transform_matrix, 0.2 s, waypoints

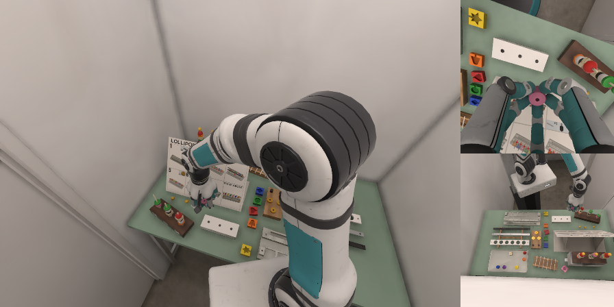R 418 223 207, 0 -1 -100, 88 47 0, 20, tips 0 -18 146, 18 -6 146, 11 14 146, -10 14 146, -17 -5 147. Base. Camera 21 177 878, 69 -10 -72, -14 -99 0
matrix: -0.470 0.883 0.003 0.418 0.883 0.470 -0.007 0.223 -0.007 -0.001 -1.000 0.207; gripper: 0.020; thumb: 0.000 -0.018 0.146; index: 0.018 -0.006 0.146; middle: 0.011 0.014 0.146; ring: -0.010 0.014 0.146; little: -0.017 -0.005 0.147
base: 0.000 0.000 0.000

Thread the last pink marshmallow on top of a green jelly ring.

matrix: -0.446 0.895 0.003 0.434 0.895 0.446 0.000 0.278 -0.001 0.003 -1.000 0.207; gripper: 0.005; thumb: 0.000 -0.008 0.141; index: 0.003 -0.002 0.138; middle: 0.003 0.002 0.138; ring: -0.001 0.002 0.138; little: -0.002 -0.001 0.139
